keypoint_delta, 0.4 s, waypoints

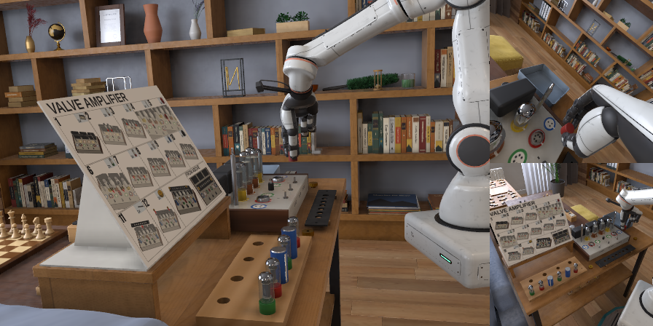R 126 260 1419, 0 100 1, 1 -1 100, 16, tips 21 45 176, 34 82 178, 9 83 178, -14 61 79, -32 59 72. Base. Camera 1178, -1 20 98, 100 6 0

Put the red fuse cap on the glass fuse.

R452500400503500511502501481t502514496i498492497m500493497r500500500l501500500 B500500500
